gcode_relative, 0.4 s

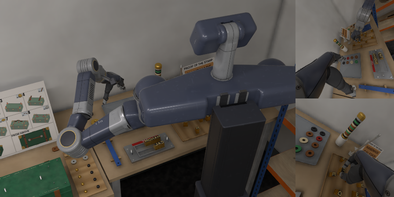R 489 -15 895, 0 0 -100, 100 -8 0, 3, tips 15 34 124, 16 59 126, 7 45 63, -10 42 56, -22 42 51. L 403 301 1105, 0 0 -100, -63 78 0, 96, tips 15 12 123, 21 -106 124, 4 -106 125, -13 -107 122, -28 -104 102. Base. Camera -804 438 2147, 73 -17 -66, -23 -97 0

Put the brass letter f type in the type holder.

T1 G91 G1 X-77.2 Y71.3 Z3.1 A-0.1 B0.0 C8.2 S0.0
T1 M100 (ring) 0.1 2.5 -1.4
